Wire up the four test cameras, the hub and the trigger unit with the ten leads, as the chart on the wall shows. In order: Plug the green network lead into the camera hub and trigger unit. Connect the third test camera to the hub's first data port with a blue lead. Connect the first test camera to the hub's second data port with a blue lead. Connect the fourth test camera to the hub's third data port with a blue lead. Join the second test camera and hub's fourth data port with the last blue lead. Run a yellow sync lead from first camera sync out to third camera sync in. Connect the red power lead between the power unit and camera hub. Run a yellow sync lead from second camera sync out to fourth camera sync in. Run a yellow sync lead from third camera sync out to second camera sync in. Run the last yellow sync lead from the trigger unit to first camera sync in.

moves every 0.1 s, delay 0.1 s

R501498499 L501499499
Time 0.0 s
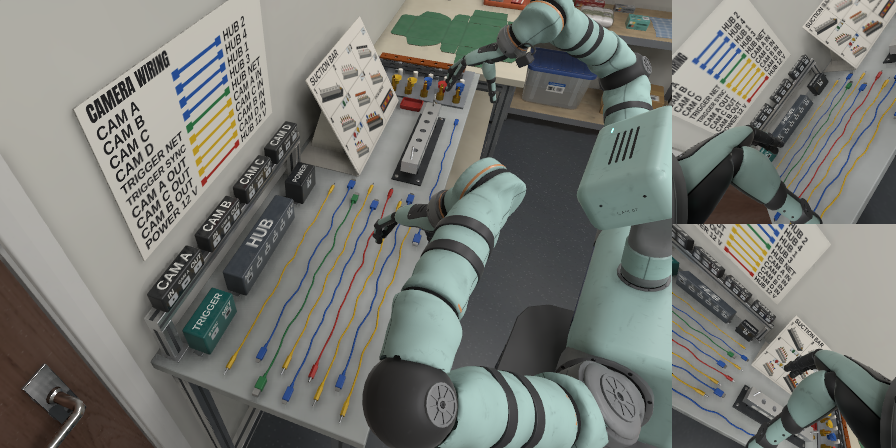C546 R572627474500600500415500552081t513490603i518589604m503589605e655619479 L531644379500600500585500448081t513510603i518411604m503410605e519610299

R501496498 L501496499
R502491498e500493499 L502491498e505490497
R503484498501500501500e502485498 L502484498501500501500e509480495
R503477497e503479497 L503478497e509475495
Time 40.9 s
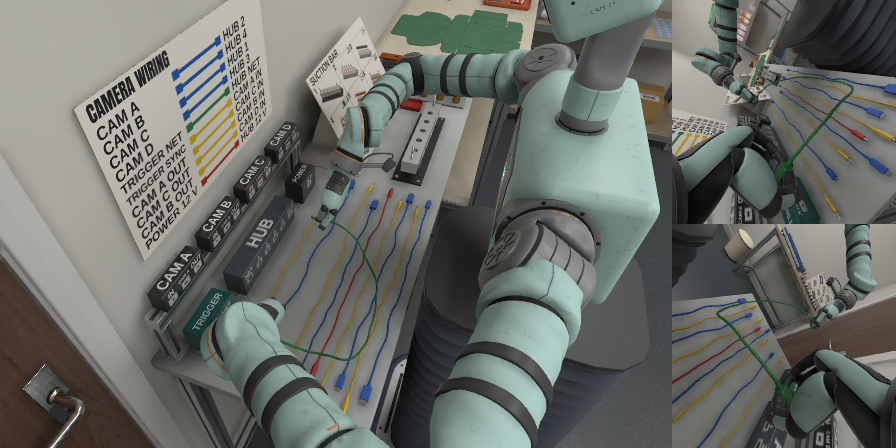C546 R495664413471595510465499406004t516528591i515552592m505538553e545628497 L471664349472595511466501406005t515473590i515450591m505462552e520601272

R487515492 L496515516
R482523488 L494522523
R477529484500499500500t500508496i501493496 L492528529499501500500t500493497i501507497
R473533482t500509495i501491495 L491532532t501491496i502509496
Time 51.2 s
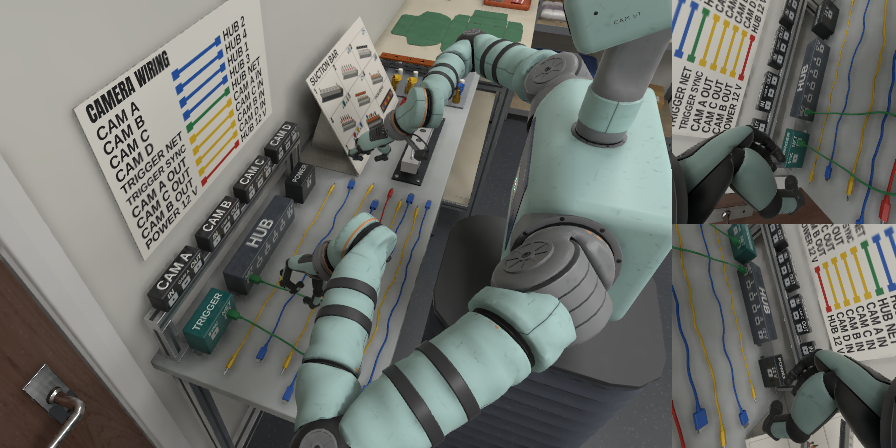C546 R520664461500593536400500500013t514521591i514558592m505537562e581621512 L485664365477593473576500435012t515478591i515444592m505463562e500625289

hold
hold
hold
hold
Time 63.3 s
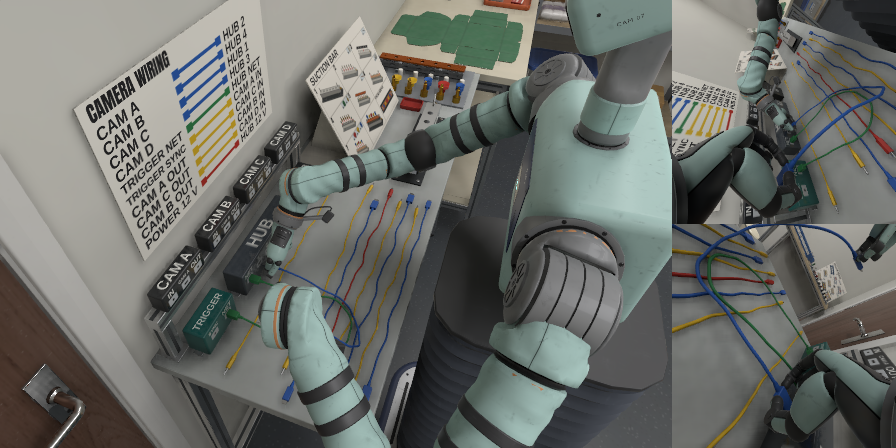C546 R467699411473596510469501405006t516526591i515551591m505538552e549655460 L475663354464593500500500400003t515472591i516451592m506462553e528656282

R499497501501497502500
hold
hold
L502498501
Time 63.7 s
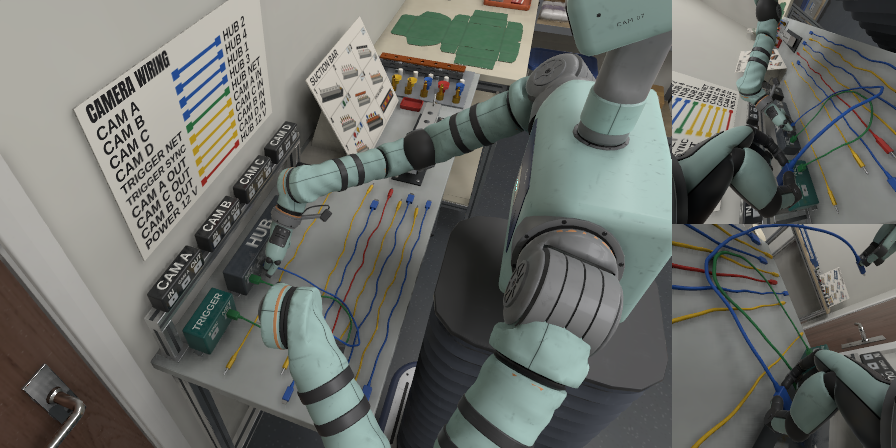C546 R465699411471595510473502404006t516526591i515551591m505538552e548654460 L475663354464593500500500400003t515472591i516451592m506462553e528656282

hold
hold
hold
R502498501t499507497
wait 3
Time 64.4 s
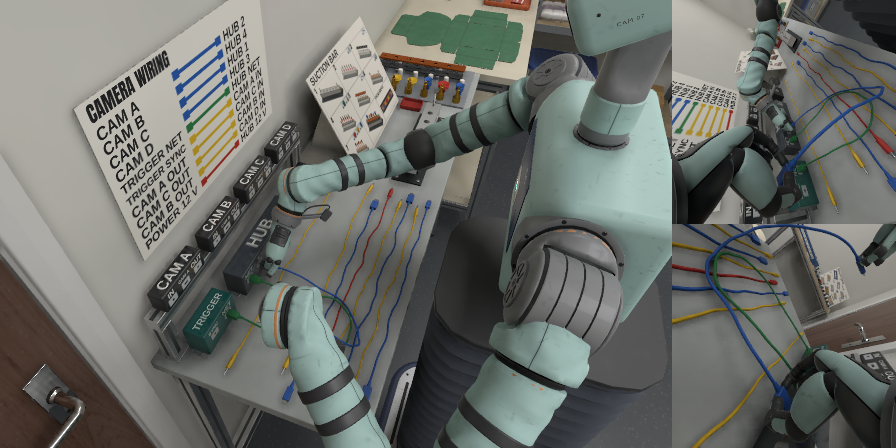C546 R466699411471595510473502404006t516526591i515551591m505538552e549654460 L475663354464593500500500400003t515472591i516451592m506462553e528656282

R501499501498500501500
R501499501496501501500
R501498501496501500500
R500498501498501500500
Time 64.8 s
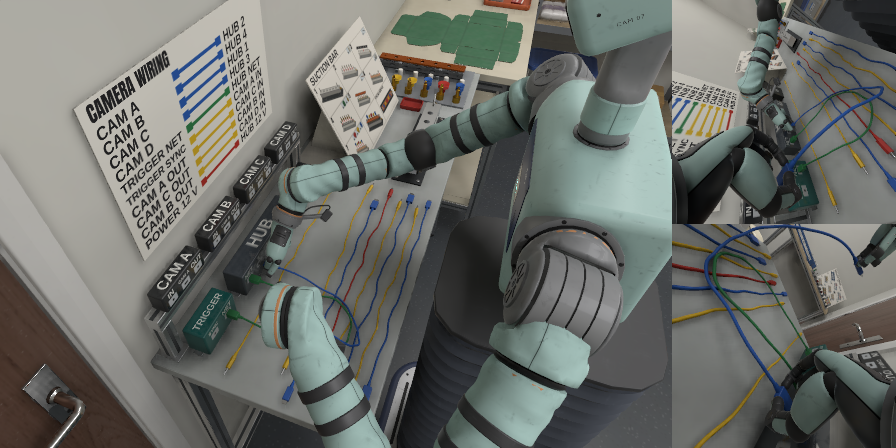C546 R466699411470595507473499404006t515526591i515551591m505538552e549655460 L475663354464593500500500400003t515472591i516451592m506462553e528656282

R499498501
R498498501
hold
R499498501
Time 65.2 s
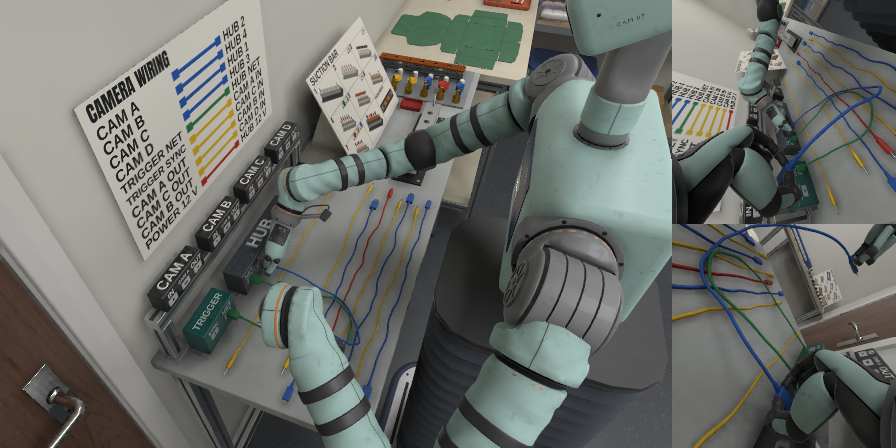C546 R465699411470595506472497404006t515526591i515551591m505538552e549655460 L475663354464593500500500400003t515472591i516451592m506462553e528656282

hold
Rt500509496i502491495
Rt500511495i502490494
Rt500512495i502489494
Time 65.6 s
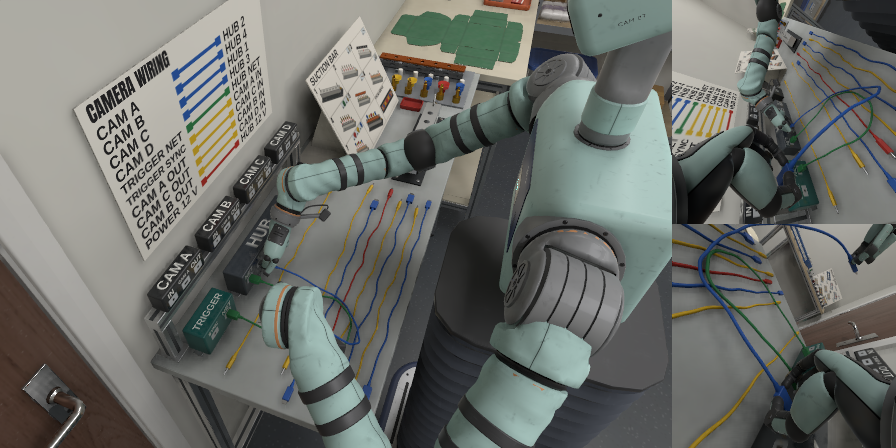C546 R464699411470595506472497404006t516526591i515551591m505538552e549655460 L475663354464593500500500400003t515472591i516451592m506462553e528656282

Rt501516492i503486491
R500499502500498500500t501520489i504482488
R500499503500496500500t501521488
R498499503500496500500i504481487
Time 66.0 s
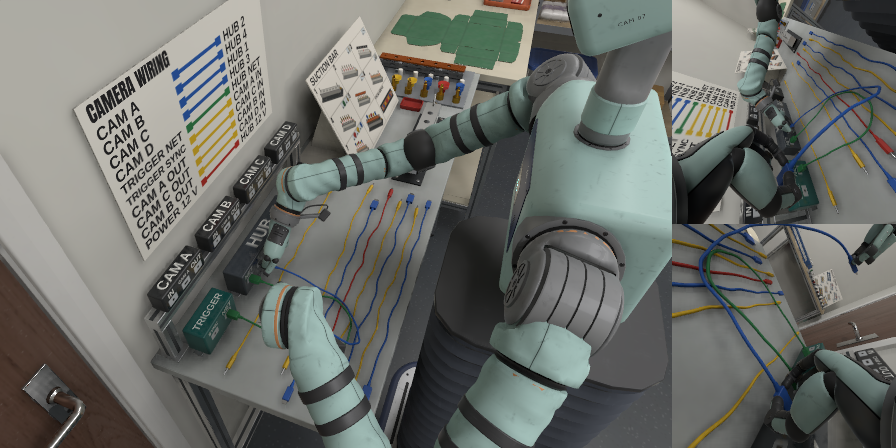C546 R464699412470595505473497404006t516526591i515551591m505538552e548654460 L475663354464593500500500400003t515472591i516451592m506462553e528656282

R496499503500497500500
R494499504
R493499504
R493499504
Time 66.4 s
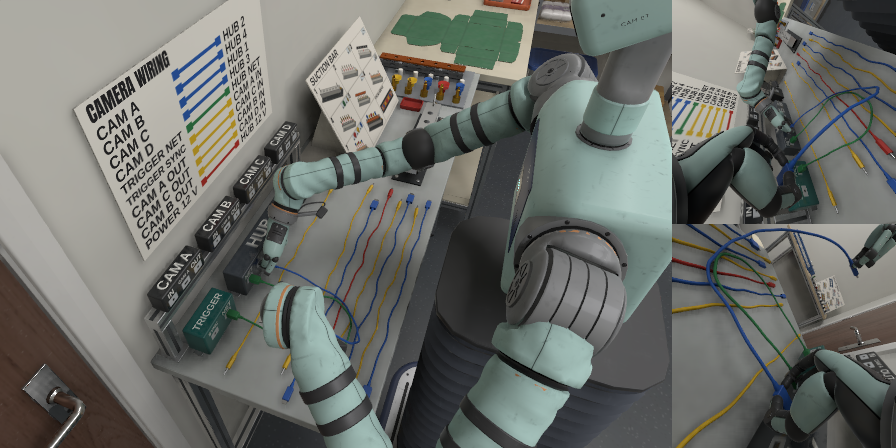C546 R464699412470595504477497403006t517526591i516551591m505538552e547653459 L475663354464593500500500400003t515472591i516451592m506462553e528656282

R493499504
hold
R497499503
hold
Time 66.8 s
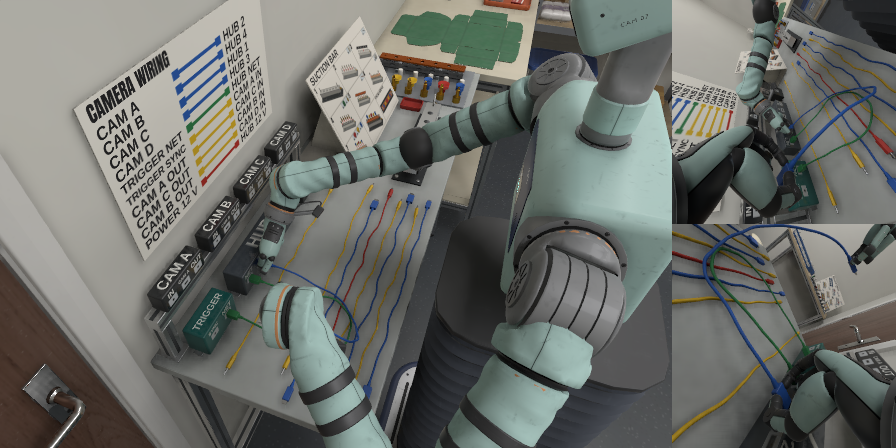C546 R462699413470595504477497403006t518526591i516551591m505538552e546652458 L475663354464593500500500400003t515472591i516451592m506462553e528656282

hold
hold
R499499502500502500500
R500498501500505500500
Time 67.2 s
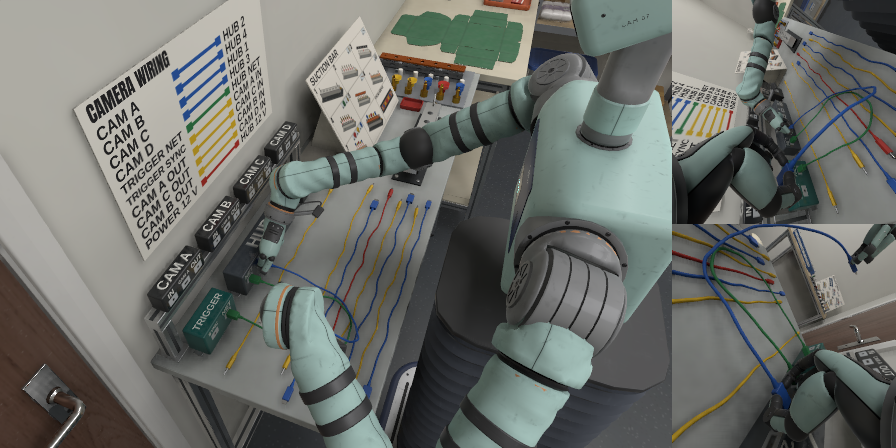C546 R462699413470595504477497403006t517526591i516551591m505538552e546652458 L475663354464593500500500400003t515472591i516451592m506462553e528656282

R501498501499506500500
R503498501499505500500
R503499501500503500500
Rt499519489i503482488
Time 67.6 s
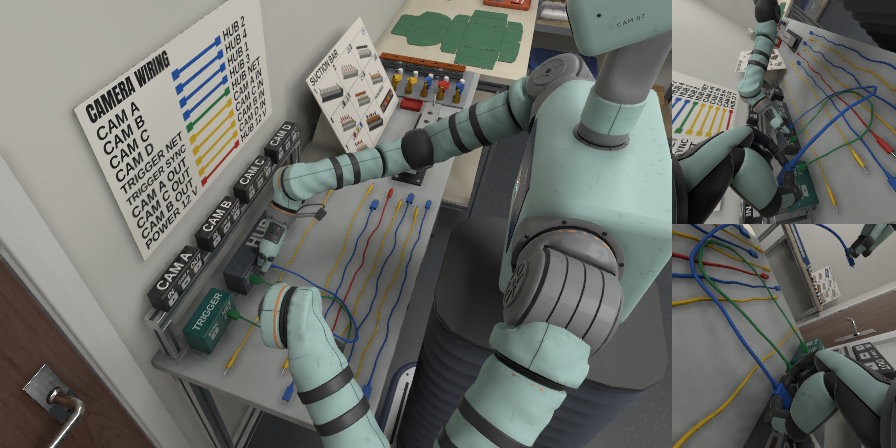C546 R462699413471595506470497405006t516526591i516551592m505538552e547653459 L475663354464593500500500400003t515472591i516451592m506462553e528656282

Rt499515492i503486491
R502498500t498510495i501490494m500501499
R501498501t499508496i502491495 L502498502
Rt500503499i501497499m500499500 L503499506500501500500
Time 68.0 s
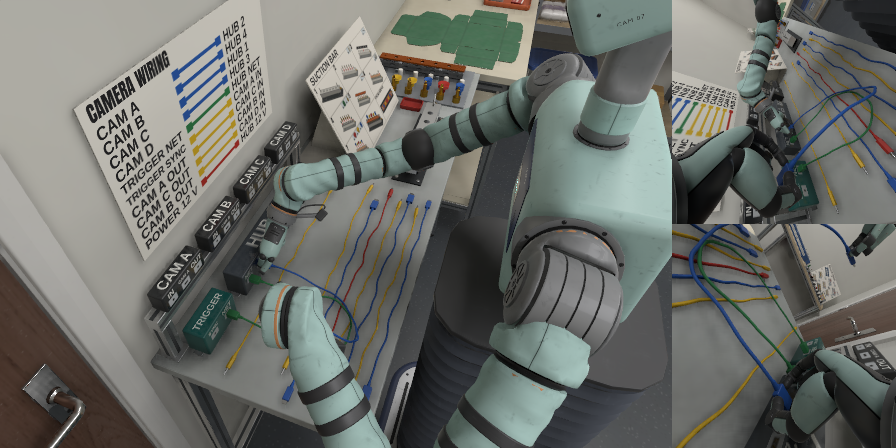C546 R462699413471595506469497405006t515526591i515551592m505538552e548654459 L475663354464593500500500400003t515472591i516451592m506462553e528656282

R502498502t501500500i501500500m500499501 L505499511500502499500t502493497
Rt501499500i500501500 L509499519499503498500
R502498502t500498500i500502500 L512499525499504498500e487502514
R506497500t500497500i500502500 L514498528500505499500i501508495e487504517
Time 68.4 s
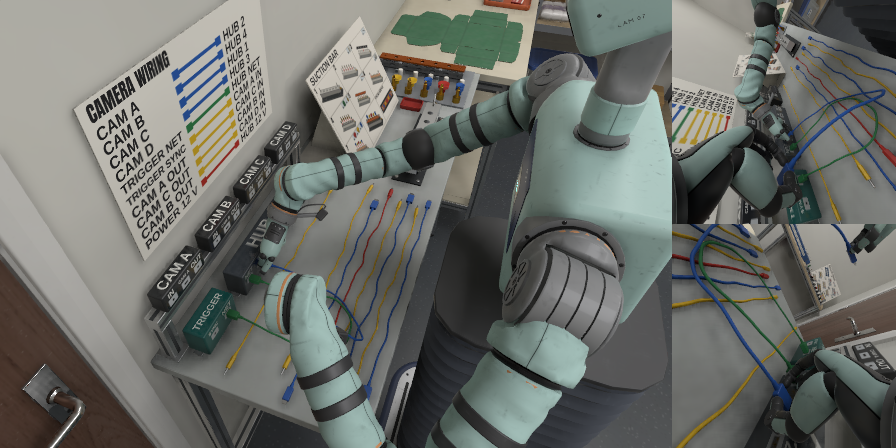C546 R462699413471595506469497405008t516525591i515553592m505537552e548654459 L477663360466594501496499400003t516473591i516451592m506462553e525656284

R511494498500501500500 L514498529500505498500i501507495e487503517
R513486496501501499500t500498500i500502499 L514499529500504498500e486502518
R513476495501502498500 L514499529500505498500t501492496i501508495e487503520
R515467495501505498500t499500500i499501500m500499504 L514499528500505498500t501492497
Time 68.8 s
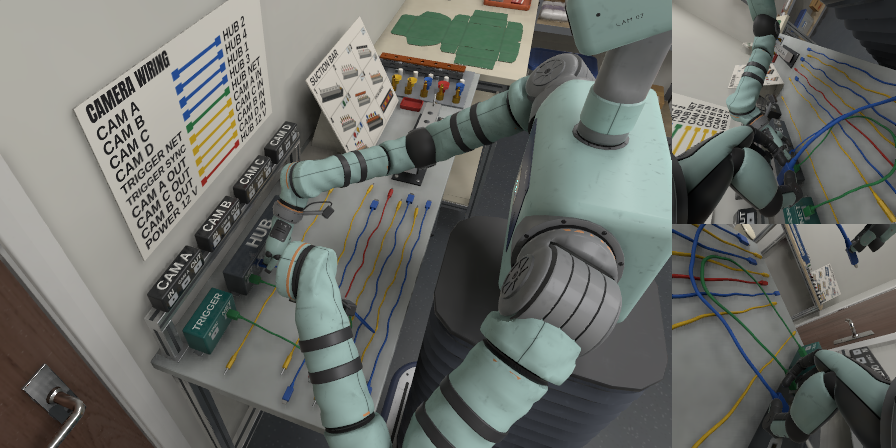C546 R467695412472596508468498405011t515522591i515555592m505537553e550655462 L483664373468595503489499401003t516473591i516451591m506462553e519657291

R517461496502507499500m500498506 L513498528500505498500t501493497i501507496
R523461501502511500500t499501499m500499507 L513499529500505498500
R528465508501514500500m500500505e510501518 L514499529500505498500t500491496i501508495e490504525
R531474521500514500500m500501504e518505522 L514498529500505498500t500492497i501508496
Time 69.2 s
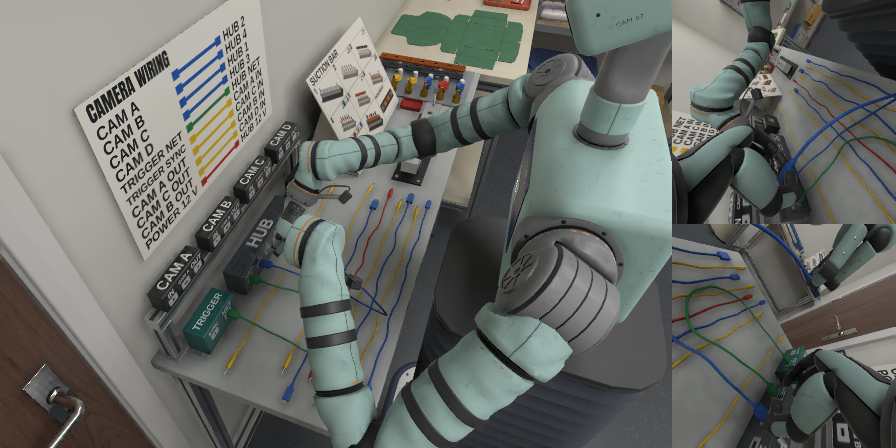C546 R475679411474595514455501411010t515523591i514556592m505536559e551653468 L489664385472596504482499402003t516473591i516451591m506462553e513657301

R533484532501514501500 L514498529500504499500t500493497i501507496
R533489536501514501500 L514499529500504499500
R532491537501514500500 L514499528500505498500
R532492538501513500500 L513499528500505498500e495502527
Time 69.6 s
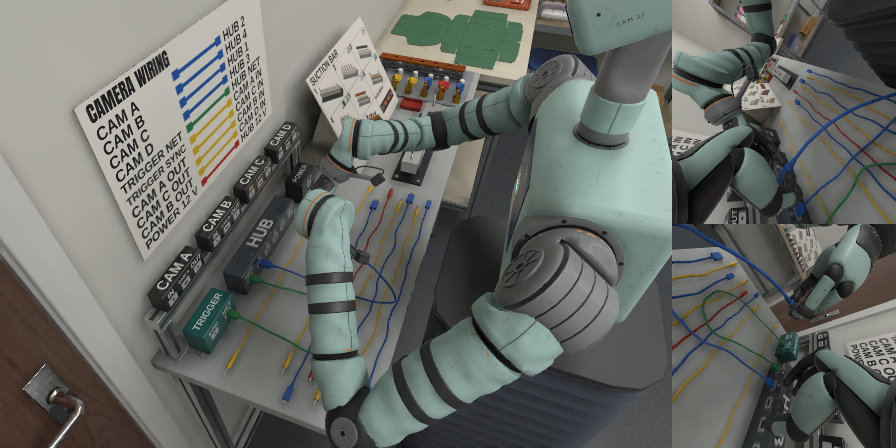C546 R489672425475595520437500423010t514523590i514556592m505537562e561655480 L495664398474596505475499403003t516473591i515451591m506462553e509658312

R532492538501513500500 L513499528500505498500
R532493538502513500500e534500523 L513499528500504498500
R532493538502514500500 L513499526500504498500
R532492537501514501500 L510499519501504499500t500491496i501508495
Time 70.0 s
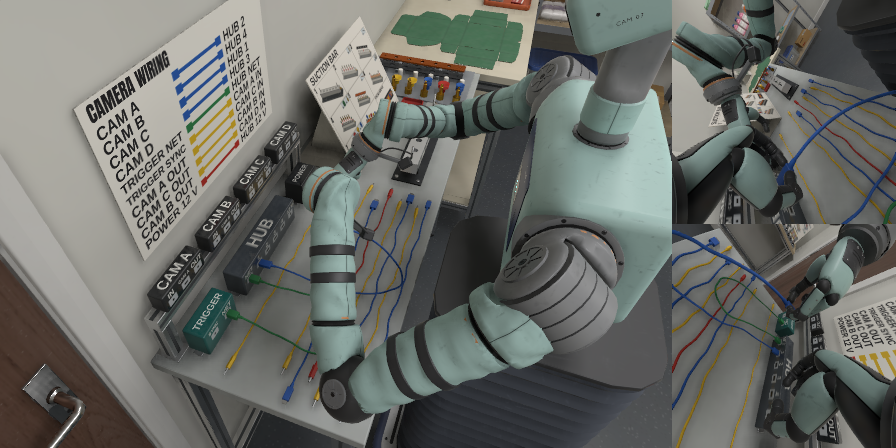C546 R503669442479594526423500437010t514523590i514556592m505537562e576655491 L500664411478597506468499405003t516473591i515451591m506462553e507658324

R531492536501513501500 L507499512t500493497i501507496
R528493533502512500500 L504498505500501499500
R523494529502510500500e529492513 L502498501
R517495520501507500500e521495507 L500499499501500500500
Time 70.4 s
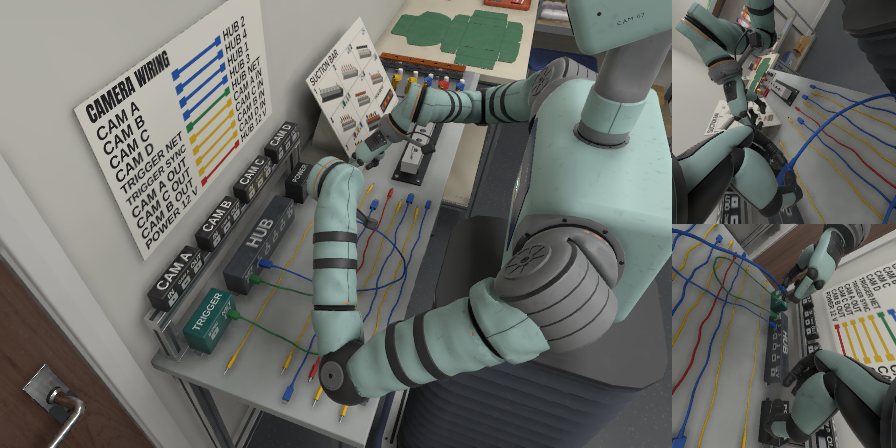C546 R516666457482593531412499452010t514523590i514556592m505537562e592652500 L503664416479598507465499406003t516473591i515451591m506462553e506657330

R511497511501505499500e513496504
R506498504e505497502
Re501499501
R501499499500500500500
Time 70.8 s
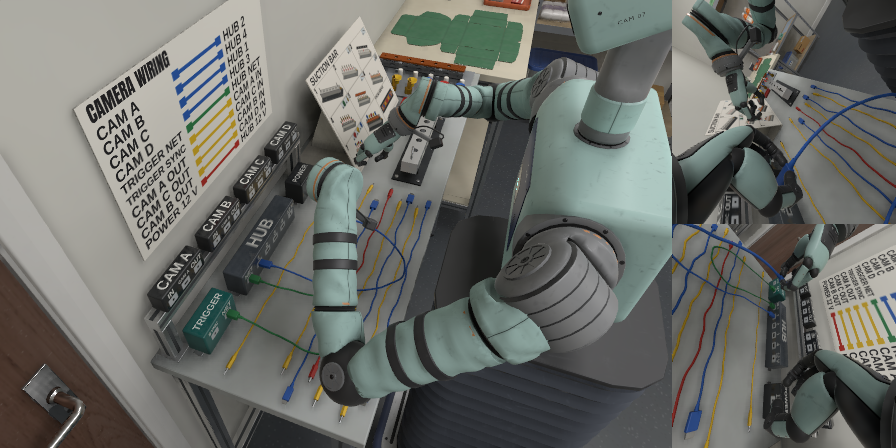C546 R520665462485593533409500458010t514523590i514556592m505537562e599650502 L503664416479598508465500406003t516473591i515451591m506462553e507658330

hold
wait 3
L501498498
R500499498 L500499497
hold
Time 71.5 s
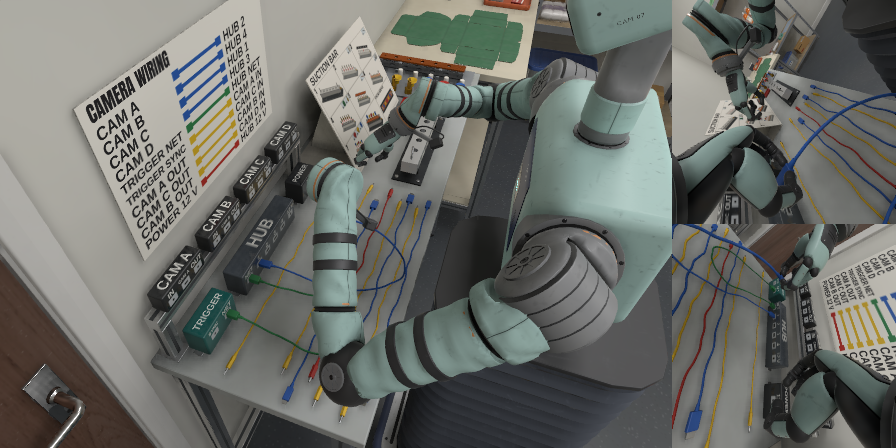C546 R520665462485593533409500458010t514523590i514556592m505537562e600650502 L502664416479598508465500406003t516473591i515451591m506462553e506658329

hold
L501498499
hold
B503499500
B512496499
R499499500 B519494499
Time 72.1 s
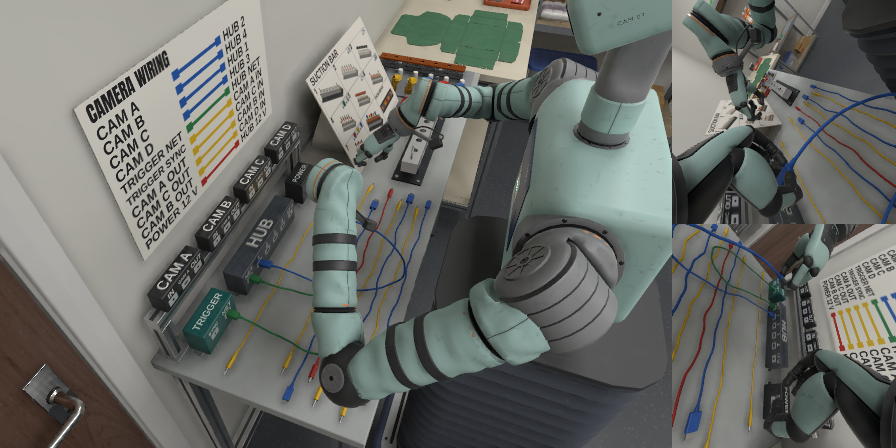C546 R520665462485593533409500458010t514523590i514556592m505537562e599650502 L502664416479597508465500406003t516473591i515451591m506462553e506658329

B517495499
hold
hold
hold
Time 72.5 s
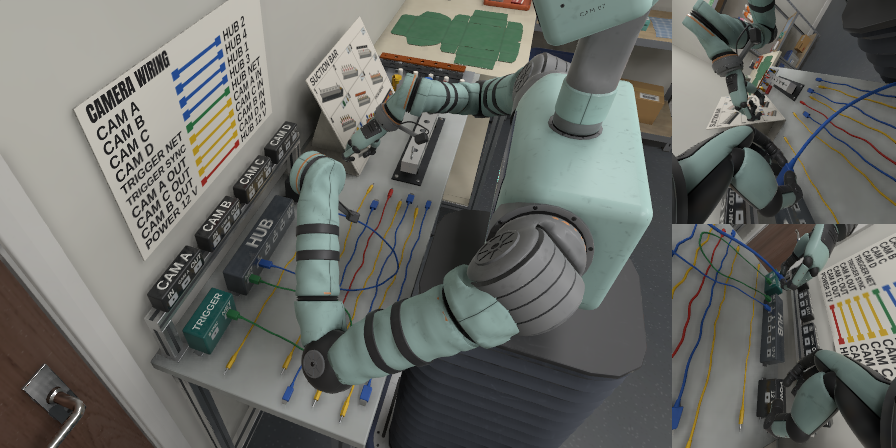C546 R513667468486594532409500458010t514523590i514556592m505537562e594650506 L495665422480598507465500406003t516473591i515451591m506462553e501658334

L506496494500500501500
L500499499t499493497
hold
hold
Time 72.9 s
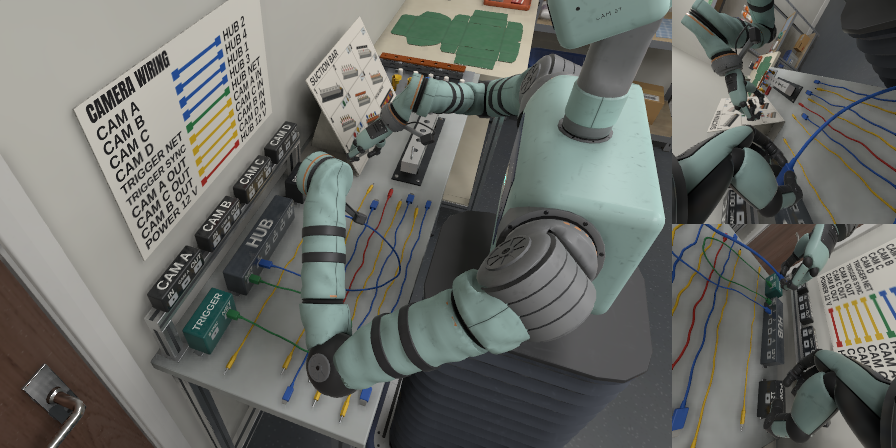C546 R516665465484593533409500458010t514523590i514556592m505537562e594650506 L498664419479597508465500406003t516473591i515451591m506462553e501657333

hold
hold
hold
hold
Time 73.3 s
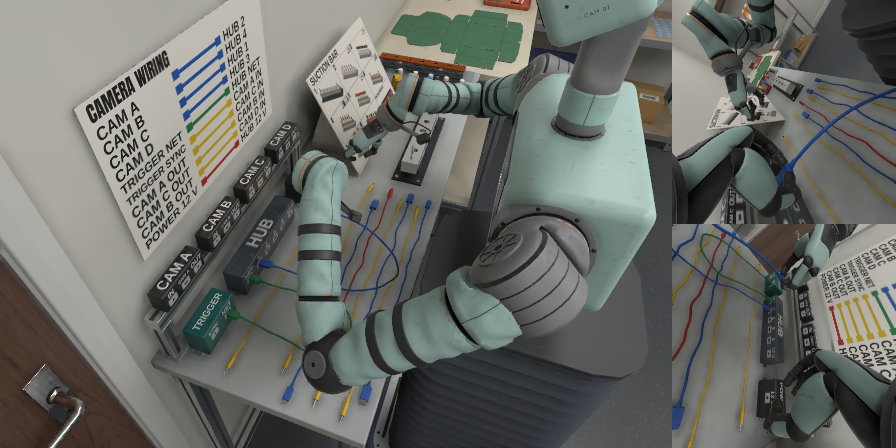C546 R514666466485593533409500458010t514523590i514556592m505537562e594650506 L497665420479598507465499406003t515473591i515451591m506462553e501657334

L496500504
L490501510
L481502519500501500500
L474503527t500491496i502509495
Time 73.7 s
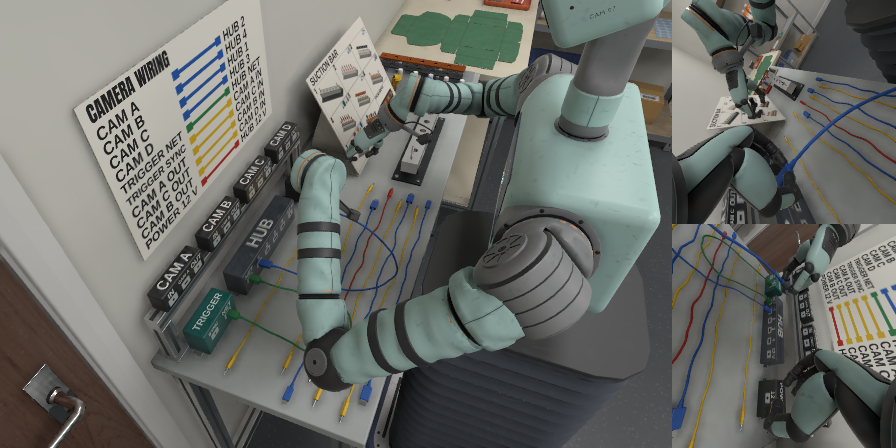C546 R515665466485593533409500458010t514523590i514556592m505537562e594650506 L495665422479598507465499406003t515473591i515451591m506462553e500657335

L470504533501501501500t500490495i502510494e498492532
L467504536501501501500t501488494i503511493e499489536
L468505532501501501500t502487493i503513492e496484532
L471506526t502485492i503514491e491478522
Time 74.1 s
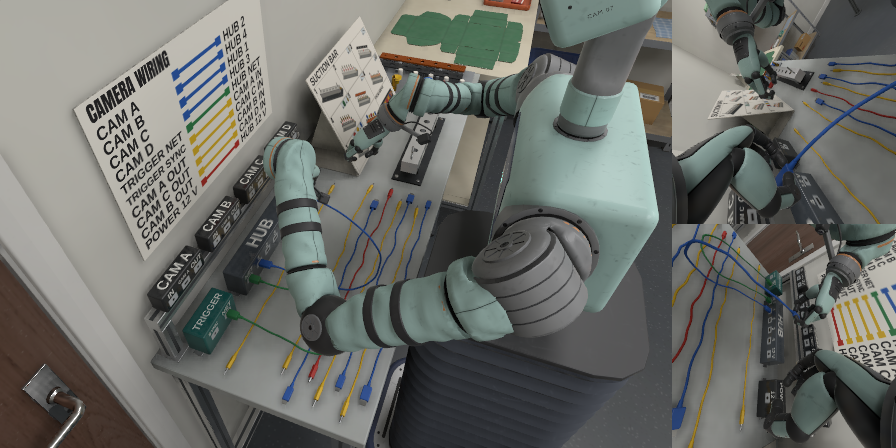C546 R515666466485593533409500458010t514523590i514556592m505537562e594650506 L482667437480598507463499407003t514473591i515451591m506462553e499652349

L472507518e488476514
L473506511e491481511
L480504506501500501500
L488501504
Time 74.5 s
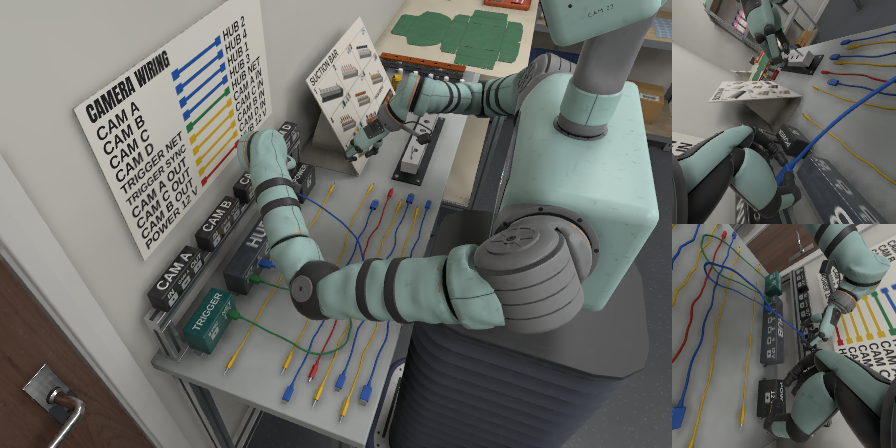C546 R515666466485593533409500458010t514523590i514556592m505537562e594650506 L469671446480598508462499407003t514472591i516451591m506462553e495643357

L494498501
hold
Lt502489494i502511493
Lt501493497i501507496
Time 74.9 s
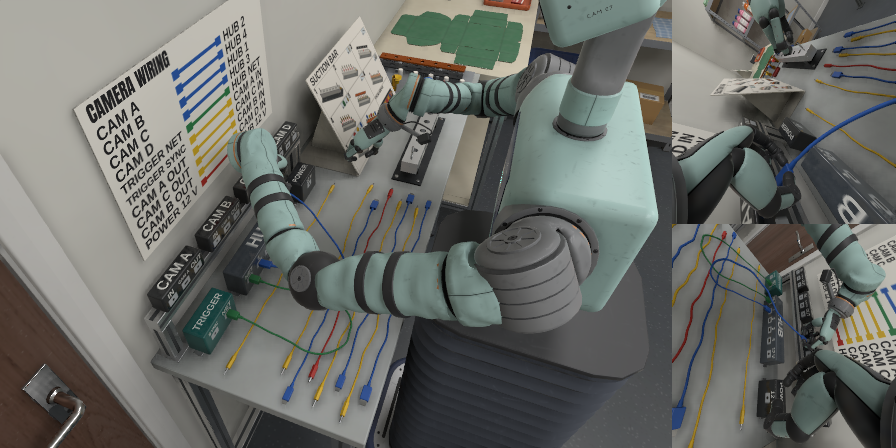C546 R515666466485593533409500458010t514523590i514556592m505537562e594650506 L465672447479597508462500407003t514472591i516451591m506462553e494641359

hold
hold
hold
hold
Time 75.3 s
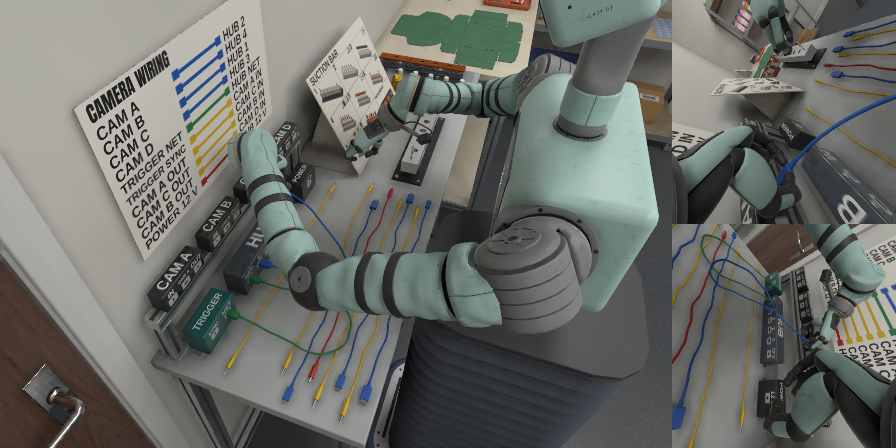C546 R515666466485593533409500458010t514523590i514556592m505537562e594650506 L465672447479597508462500407003t514473591i516451591m506462553e494641359

L498499501501499498500
L496499503502498497500
L498499502501499498500
hold
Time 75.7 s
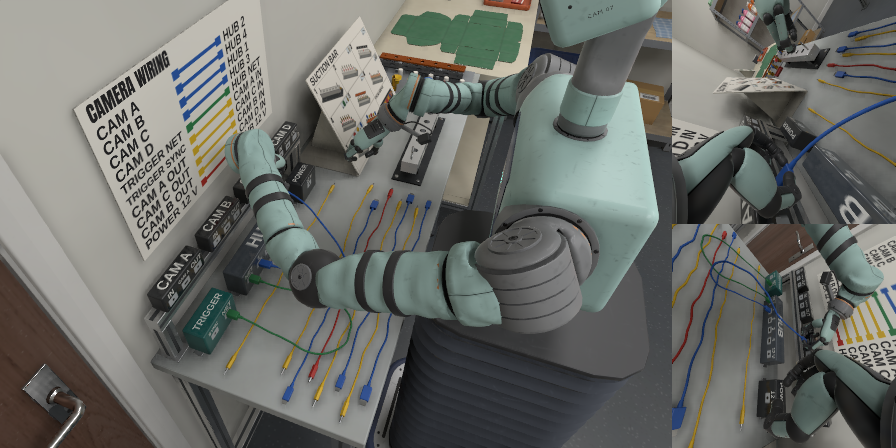C546 R515666466485593533409500458010t514523590i514556592m505537562e594650506 L464672448481598509464502407003t514473591i516451591m506462553e495641360

hold
L500498498
hold
L500498498501498500500
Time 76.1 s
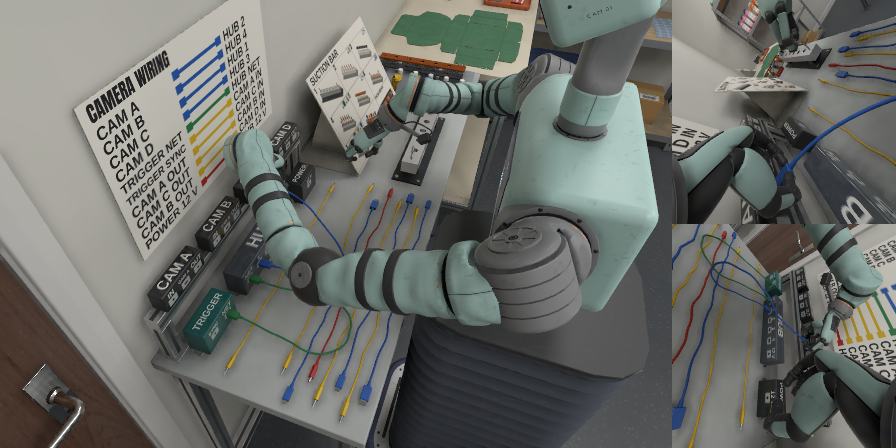C546 R515666466485593533409500458010t514523590i514556592m505537562e594650506 L464672448482598509464502407003t514473591i516451591m506462553e495641360

L499498498501498499500
L498498499501499499500
L498498499
L498499500
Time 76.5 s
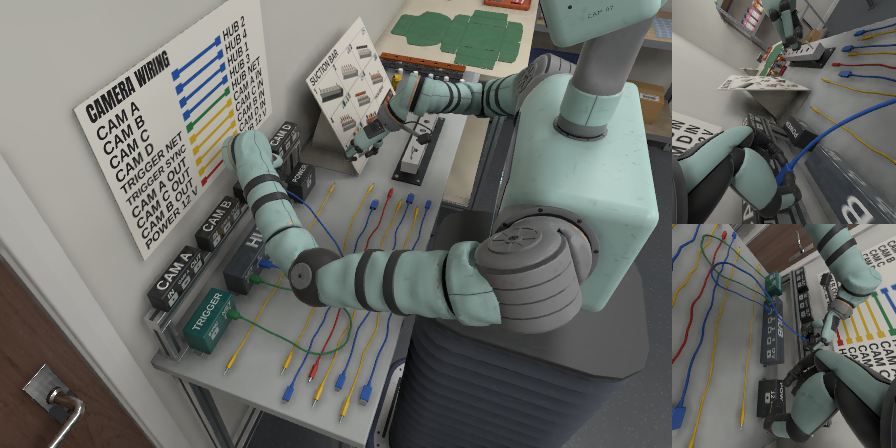C546 R515665466485593533409500458010t514523590i514556592m505537562e594650506 L463672448483598510466504406003t515473591i516451591m506462553e495641360

L497499500
Lt500491496i501508496
Lt500490495i501510495
Lt501488494i502511494
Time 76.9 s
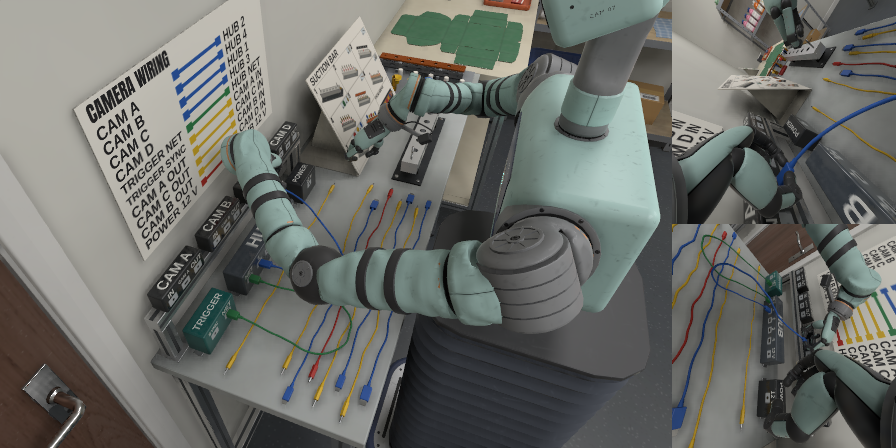C546 R515665466485593533409500458010t514523590i514556592m505537562e594650506 L463672449483598510466504406003t515473591i515451591m506462553e495640361

Lt501487493i503512493
Lt501485492i503513492
Li503514491
hold
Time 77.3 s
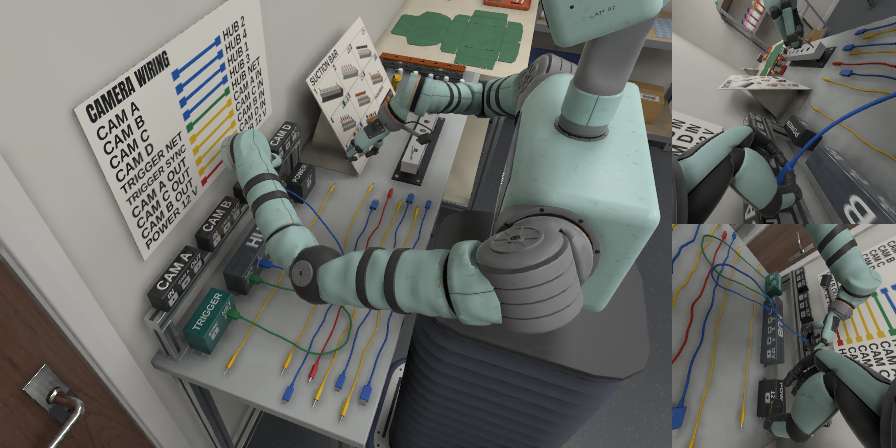C546 R515665466485593533409500458010t514523590i514556592m505537562e594650506 L463672449483598510466504406003t515473591i515451591m506462553e495640361

L499499499500502500500t501481489i504517488
L499499499500506500500t502480488i504518487
L497500500500508500500t501479487
L495500500500508500500
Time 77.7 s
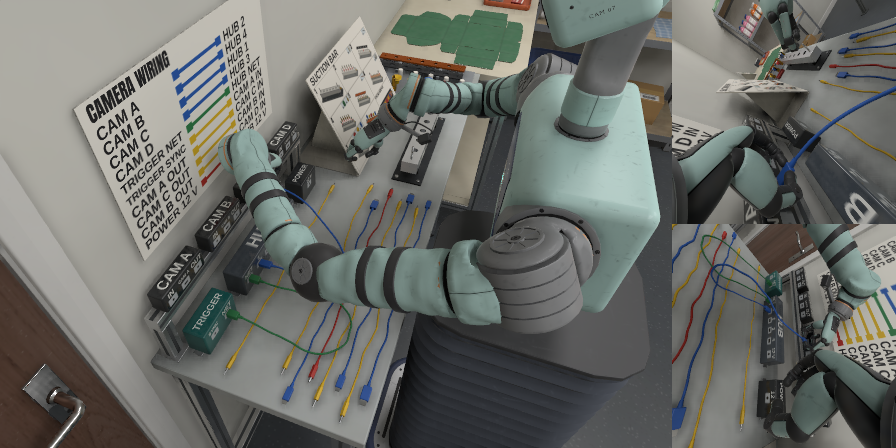C546 R515665466485593533409500458010t514523590i514556592m505537562e594650506 L463672449483598511460504408003t516473591i515451591m506462553e495640362

L493499500500505500500
L492499501
L493500501
L495499501
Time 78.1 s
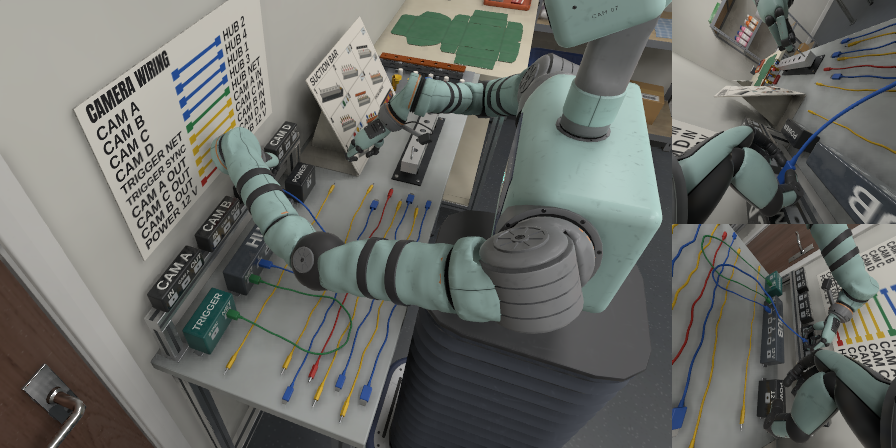C546 R515665466485593533409500458010t514523590i514556592m505537562e594650506 L461672450484598512455504411003t517472591i515451591m506462553e495637365

L496499500
hold
hold
L498499499500498500500
L499499499500496500500
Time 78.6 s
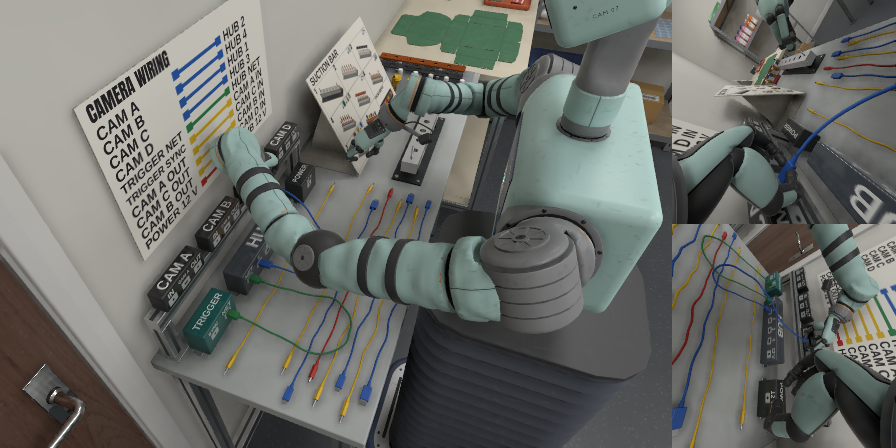C546 R515665466485593533409500458010t514523590i514556592m505537562e594650506 L461672450484598512455504411003t518472591i515451591m506462553e495636365

L500499499500495500500
L501499498500494500500
hold
hold
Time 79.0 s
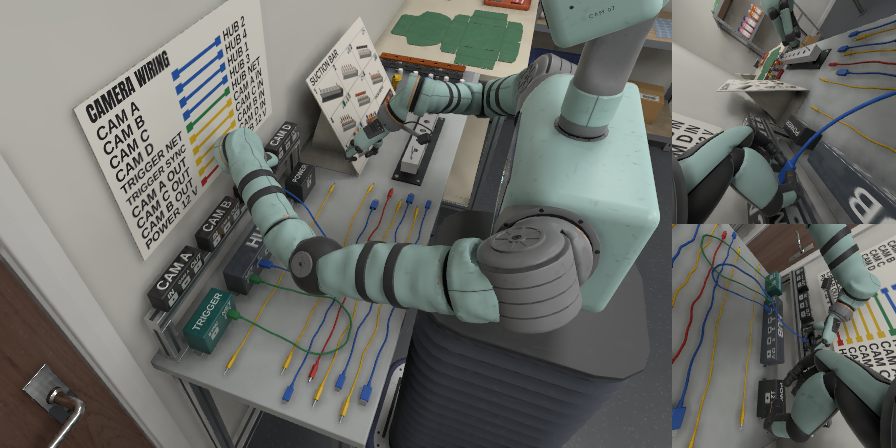C546 R515666466485593533409500458010t514523590i514556592m505537562e594650506 L461672450483598511462504408003t517472591i515451591m506462553e495638363

hold
R498498499 L500498498t499489494i502511494
R496498500500501500500 L500498497t501500500i500501500
R496498500500504500500 Lt500501500i500499500
